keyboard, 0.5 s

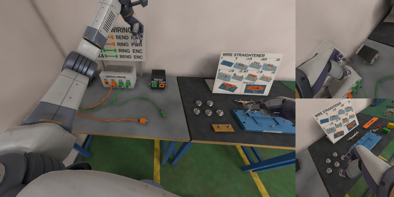R 430 319 272, -46 71 53, 86 21 47, 23, tips 15 20 124, 15 73 125, 6 43 74, -10 40 66, -22 39 60. L -53 179 630, 1 100 -1, -43 0 -90, 23, tips 15 -21 125, 15 -73 126, 6 -44 74, -10 -40 66, -21 -39 59. Base. Head 17 46. Camera 541, 0 72 70, 100 0 0

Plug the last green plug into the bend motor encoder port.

R> x1 L> d23 f43 s49 k5 e6 l7
